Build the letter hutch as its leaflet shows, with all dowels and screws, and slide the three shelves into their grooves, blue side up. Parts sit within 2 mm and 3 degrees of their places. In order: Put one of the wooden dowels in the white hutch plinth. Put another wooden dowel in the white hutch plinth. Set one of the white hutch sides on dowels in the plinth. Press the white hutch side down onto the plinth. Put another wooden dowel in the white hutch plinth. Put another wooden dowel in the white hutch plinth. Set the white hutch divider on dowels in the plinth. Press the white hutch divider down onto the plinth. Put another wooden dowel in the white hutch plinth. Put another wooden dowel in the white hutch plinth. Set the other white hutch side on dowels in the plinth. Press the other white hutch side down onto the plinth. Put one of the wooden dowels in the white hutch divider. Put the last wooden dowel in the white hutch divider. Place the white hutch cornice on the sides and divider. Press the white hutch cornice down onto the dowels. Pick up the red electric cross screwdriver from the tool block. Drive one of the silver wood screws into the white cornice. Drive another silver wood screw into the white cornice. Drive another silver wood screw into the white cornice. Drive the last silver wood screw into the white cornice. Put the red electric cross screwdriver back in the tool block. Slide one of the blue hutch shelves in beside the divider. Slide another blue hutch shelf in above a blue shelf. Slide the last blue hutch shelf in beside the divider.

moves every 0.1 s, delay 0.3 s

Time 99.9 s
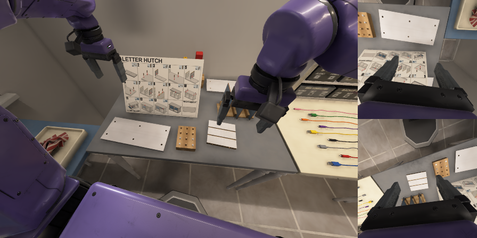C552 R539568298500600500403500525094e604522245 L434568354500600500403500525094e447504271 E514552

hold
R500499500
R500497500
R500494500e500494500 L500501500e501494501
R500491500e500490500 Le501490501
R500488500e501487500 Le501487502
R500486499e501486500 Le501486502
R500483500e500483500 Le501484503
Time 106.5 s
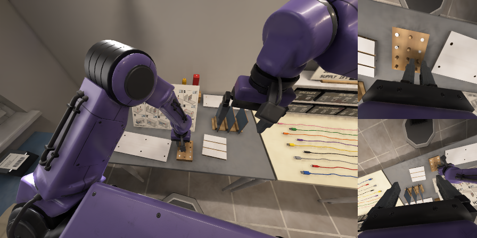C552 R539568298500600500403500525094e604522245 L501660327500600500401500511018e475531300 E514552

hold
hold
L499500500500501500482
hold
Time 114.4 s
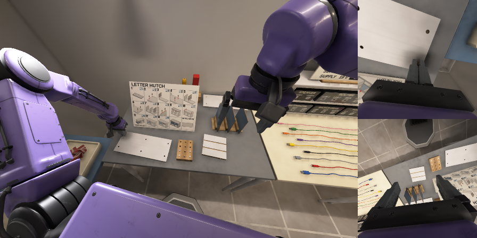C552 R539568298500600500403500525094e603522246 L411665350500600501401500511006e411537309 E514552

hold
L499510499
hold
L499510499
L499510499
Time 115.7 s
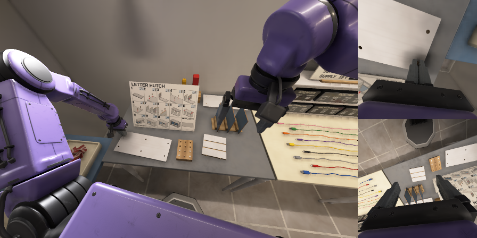C552 R539568298500600500403500525094e603522246 L411666350500600501401500511006e411538310 E514552

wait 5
L499503499
hold
hold
L499504500
L499504500500500500500
L499505500
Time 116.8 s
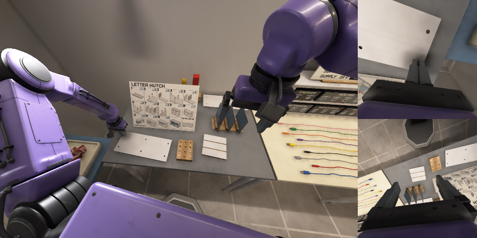C552 R539568298500600500403500525094e604522245 L411666349500600501401500511006e411537309 E514552

L499506500
hold
L499507500
hold
L499508500
L499509499
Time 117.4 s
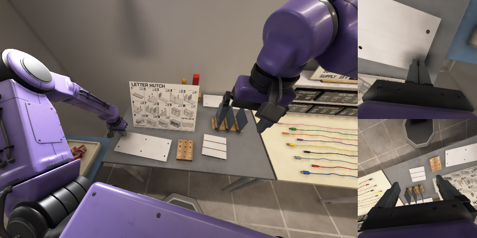C552 R539568298500600500403500525094e603522246 L411666350500600501401500511006e411538310 E514552

L499510499
L499501502
hold
hold
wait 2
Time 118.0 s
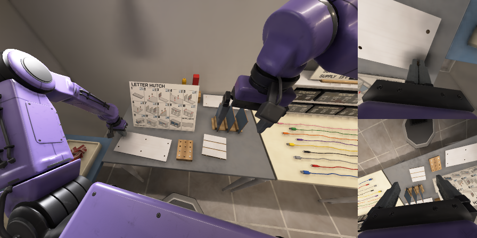C552 R539568298500600500403500525094e604522245 L411666349500600501401500511006e411537309 E514552

hold
L500501499
L500500500
hold
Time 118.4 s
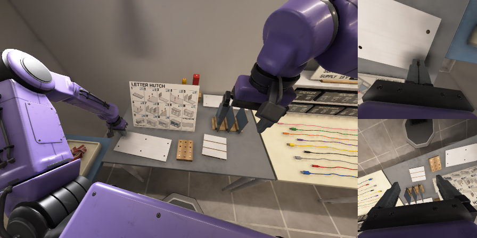C552 R539568298500600500403500525094e604522245 L411666350500600501401500511006e411538309 E514552

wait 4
L500500500500500500514
L499500499500500500512
hold
hold
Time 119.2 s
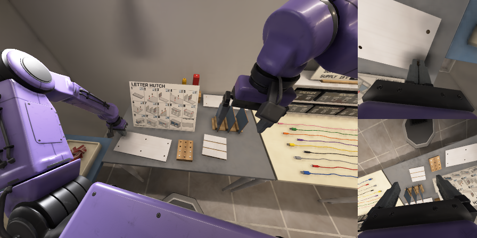C552 R539568298500600500403500525094e604522245 L411666350500600501401500511006e411537309 E514552

hold
hold
L501494500
L501486500
L503475500
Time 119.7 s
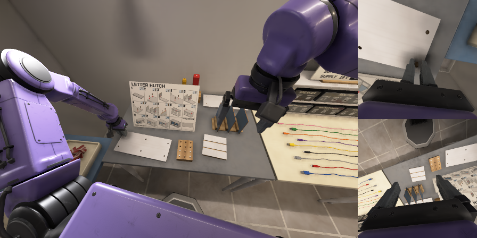C552 R539568298500600500403500525094e604522245 L411666349500600501401500511018e411537309 E514552

L508469499
L523475497
L538487495
L549496493
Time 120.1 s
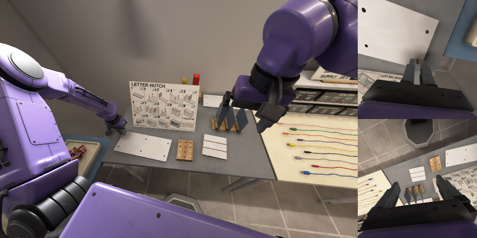C552 R539568298500600500403500525094e604522245 L412660349501600501401500511018e411534306 E514552

L551499492
L551500491499500500500
L550500491
L551500492
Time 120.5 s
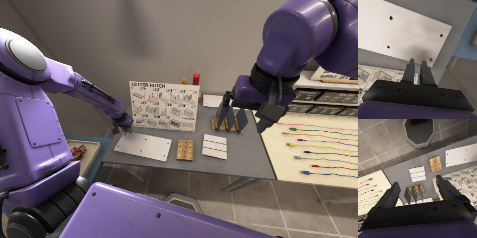C552 R539568298500600500403500525094e604522245 L428655347500600501401500511018e423527305 E514552

L552499492
L552499492
L552500491
L552500491
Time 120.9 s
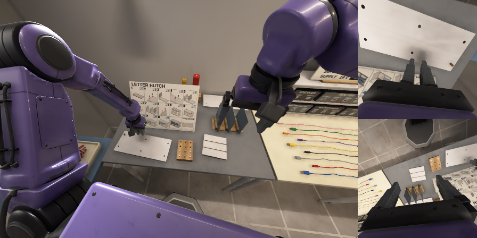C552 R539568298500600500403500525094e604522245 L445655344500600500401500511018e434526307 E514552

L551500492
L551499493
L551499494
L551499492
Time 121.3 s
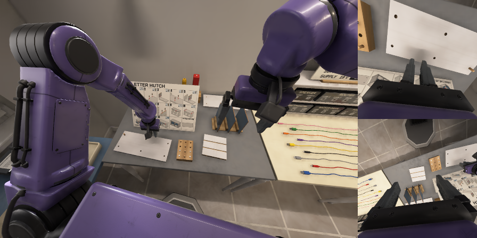C552 R539568298500600500403500525094e604522245 L466655340500600500401500511018e451525305 E514552

L551498492e527504493
L551498491
L548501493
L539513494
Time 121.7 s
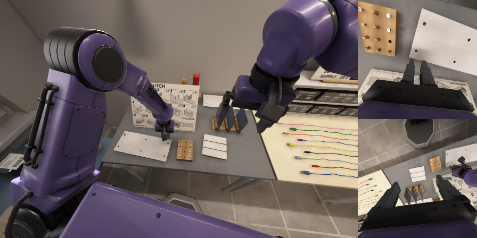C552 R539568298500600500403500525094e604522245 L485654338500600500401500511018e463526303 E514552

L527524495
L514527496
L505521499
L500512500
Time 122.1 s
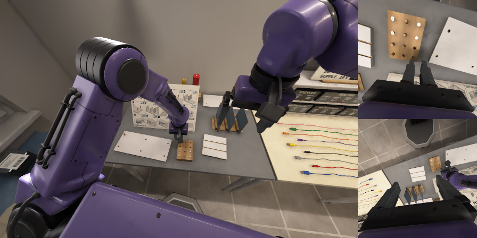C552 R539568298500600500403500525094e604522245 L499657335500600500401500511018e470529301 E514552

hold
hold
hold
hold
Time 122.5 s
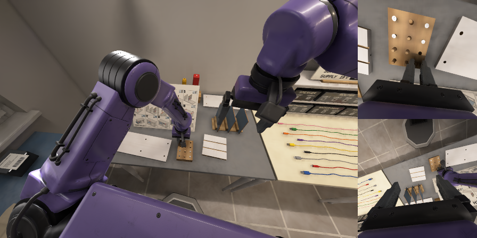C552 R539568298500600500403500525094e604522245 L502664335500600500401500511018e475536303 E514552

hold
L500500500500500500482
hold
hold
hold
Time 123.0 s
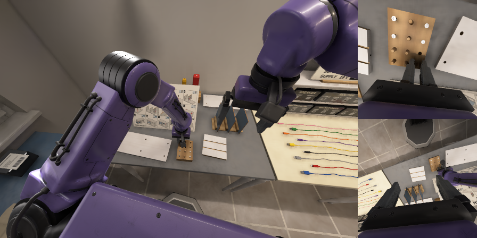C552 R539568298500600500403500525094e604522245 L502664335500600500401500511018e475536303 E514552

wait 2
L500494500
L500486500
L499474499
L495468498
